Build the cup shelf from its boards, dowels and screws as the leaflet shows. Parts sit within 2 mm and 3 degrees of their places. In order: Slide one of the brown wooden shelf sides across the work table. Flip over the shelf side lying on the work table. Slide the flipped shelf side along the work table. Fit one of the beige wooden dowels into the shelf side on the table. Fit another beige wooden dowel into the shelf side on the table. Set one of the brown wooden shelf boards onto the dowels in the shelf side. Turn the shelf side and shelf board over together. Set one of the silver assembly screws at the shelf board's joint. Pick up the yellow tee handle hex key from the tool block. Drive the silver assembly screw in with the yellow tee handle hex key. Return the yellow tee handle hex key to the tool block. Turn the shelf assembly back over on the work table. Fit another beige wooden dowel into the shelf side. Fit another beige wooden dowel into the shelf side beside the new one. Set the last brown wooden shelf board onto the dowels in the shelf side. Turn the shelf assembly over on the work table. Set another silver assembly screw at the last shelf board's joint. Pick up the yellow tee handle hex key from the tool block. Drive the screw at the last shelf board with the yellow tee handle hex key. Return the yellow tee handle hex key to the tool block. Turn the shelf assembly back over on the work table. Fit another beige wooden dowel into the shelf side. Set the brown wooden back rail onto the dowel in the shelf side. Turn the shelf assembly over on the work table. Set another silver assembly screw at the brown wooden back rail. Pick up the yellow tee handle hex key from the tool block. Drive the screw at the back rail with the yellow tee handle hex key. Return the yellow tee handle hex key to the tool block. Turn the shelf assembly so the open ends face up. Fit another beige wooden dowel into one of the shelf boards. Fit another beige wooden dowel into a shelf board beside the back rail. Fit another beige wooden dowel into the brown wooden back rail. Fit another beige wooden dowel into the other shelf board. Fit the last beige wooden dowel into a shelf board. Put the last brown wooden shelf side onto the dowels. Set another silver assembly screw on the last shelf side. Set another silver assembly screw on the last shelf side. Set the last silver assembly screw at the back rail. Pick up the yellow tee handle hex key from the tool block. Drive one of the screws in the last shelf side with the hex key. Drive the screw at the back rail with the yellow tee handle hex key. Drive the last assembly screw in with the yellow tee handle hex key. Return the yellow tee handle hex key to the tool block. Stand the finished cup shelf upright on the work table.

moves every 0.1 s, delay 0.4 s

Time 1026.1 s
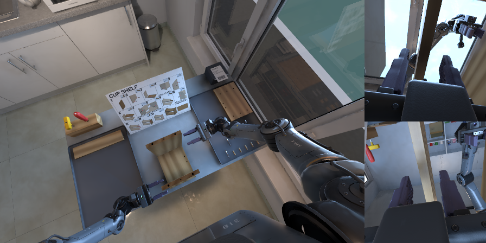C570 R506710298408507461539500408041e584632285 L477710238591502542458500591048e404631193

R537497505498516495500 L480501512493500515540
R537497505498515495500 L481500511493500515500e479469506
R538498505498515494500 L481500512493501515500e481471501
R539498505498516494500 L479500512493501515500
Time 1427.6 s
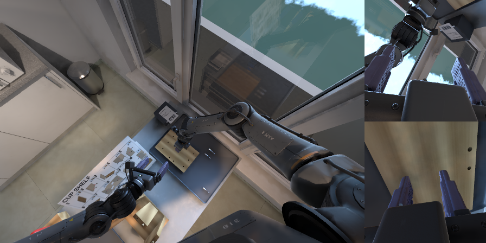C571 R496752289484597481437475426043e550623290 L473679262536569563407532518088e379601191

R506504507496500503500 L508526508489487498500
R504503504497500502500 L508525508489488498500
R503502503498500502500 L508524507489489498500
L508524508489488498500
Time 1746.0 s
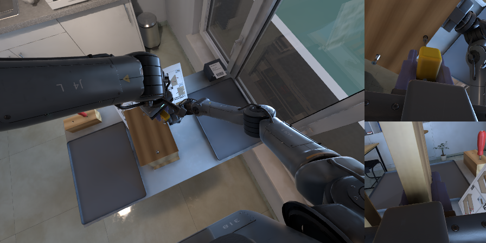C571 R462688318408500462462500592020e567628299 L482638308501600500569499572026e444521259

L501497499
L501494499499496500500
L500495499499477500500
L499498499500457500500
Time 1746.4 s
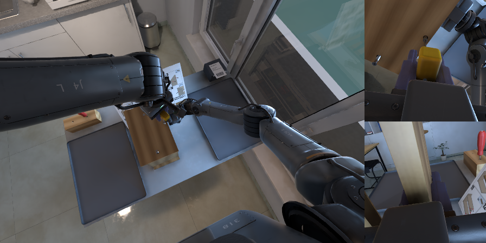C571 R462688318408500462462500592020e567628299 L482638308500600501570499572026e444521259

L500500500500449500500
L500500500500448500500
L500500500500447500500
L499500500500447501500
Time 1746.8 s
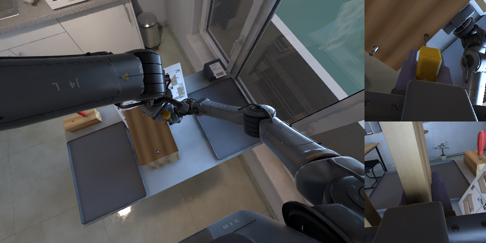C571 R461688319408500462462500592020e567628299 L482636308500600500549500587026e443521259

L500500500500448501500
L501500500500448500500
L500500501500447500500
L500501501500447500500e493512504
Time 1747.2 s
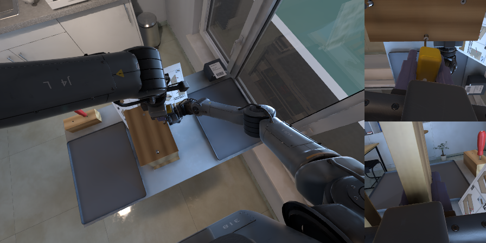C571 R462688319408500462462500592020e567628299 L482636308500600500471500596026e436527261

L501501500500448500500
L500500500500448500500
L500500500500447500500
L500500500500447501500
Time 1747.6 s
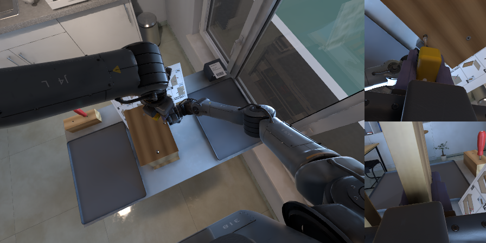C571 R462688319408499462462500592020e567628299 L482636308500600500410500544026e431534263

L500500500499447501500e498508502
L500500500499447500500e500500500
L500500500500447500500e500500500
L500500500500447500500e501499500
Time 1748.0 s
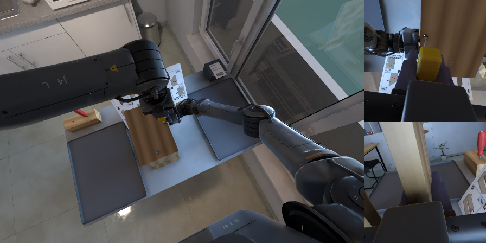C571 R462688319408499462462500592020e566628299 L482636308500600500406500465026e428540265

L500500501500447500500e501499500
L500499501500448500500e501498500
L500500500500448500500e500500500
L500500500500447500500e500499499
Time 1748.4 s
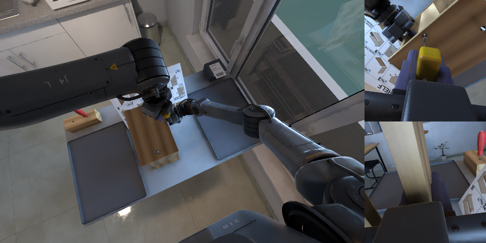C571 R461688318408499462462500592020e566628299 L482637308500600499461500408026e428542265

L500500500500447500500
L499499500499447500500e500500500
L499500500499447500500e500499500
L499500500500451500500
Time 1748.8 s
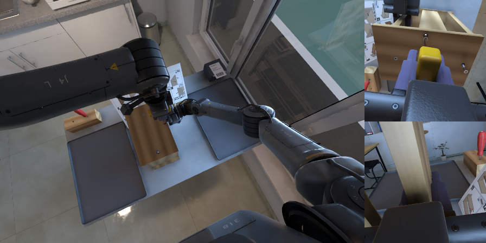C571 R462688319408499462462500592020e566628299 L482637308501600500540500408026e428542265

L500500499500470500500
L500500500500490500500
hold
hold
